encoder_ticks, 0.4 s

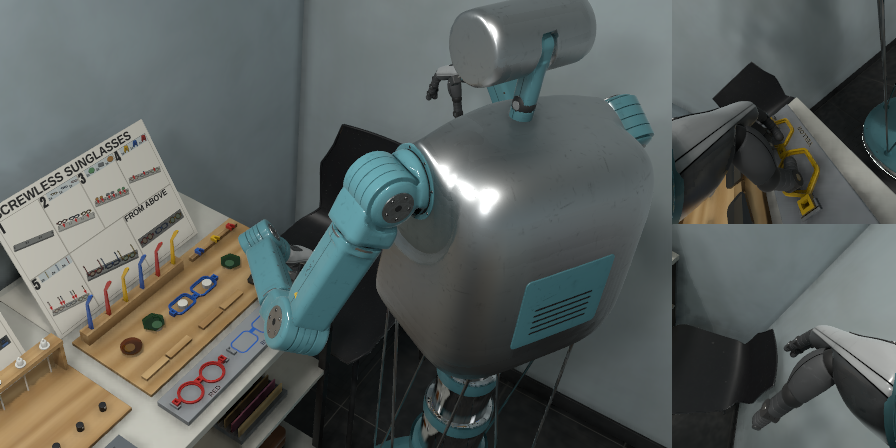R joints 35 10 -12 119 9 -112 16, 485 -201 309, 0 0 -100, 100 0 0, 96, tips 15 -12 123, 21 106 124, 4 106 125. L joints 1 26 -12 93 58 -67 -57, 351 214 11, -8 -3 -100, -47 88 0, 19, tips 17 -23 107, 17 -69 108, 6 -43 68. Torso joints 425. Base. Camera -757 772 1264, 66 -38 -65, -45 -89 7
2442,2159,1916,3404,2152,777,2230,96,15,-12,123,21,106,124,4,106,125,2061,2338,1915,3107,2703,1283,1405,19,17,-23,107,17,-69,108,6,-43,68,425,0,0,2048

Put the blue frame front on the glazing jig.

2442,2159,1916,3404,2152,777,2230,96,15,-12,123,21,106,124,4,106,125,2060,2343,1918,3122,2704,1274,1416,18,17,-23,106,17,-70,108,6,-44,73,425,0,0,2048
